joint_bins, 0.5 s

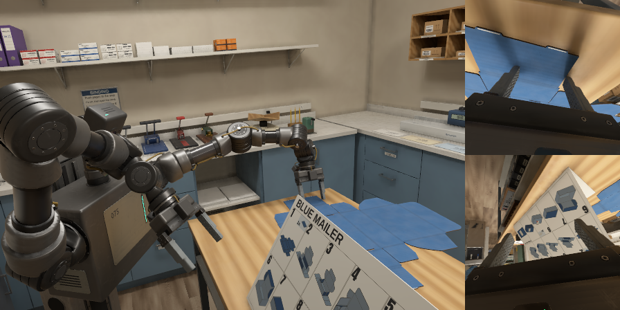R joints 154 17 -107 142 -73 10 -139, 431 -174 196, 65 -14 -75, 21 98 0, 110. L joints 111 39 -134 43 -65 51 40, 652 496 18, 18 -33 -93, 88 48 0, 80. Torso joints 606. Base. Camera 677 -742 594, -26 92 -29, 96 25 -8

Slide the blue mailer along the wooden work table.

128 128 128 128 128 128 128 255 129 127 105 116 132 148 113 185 128 128 128 128
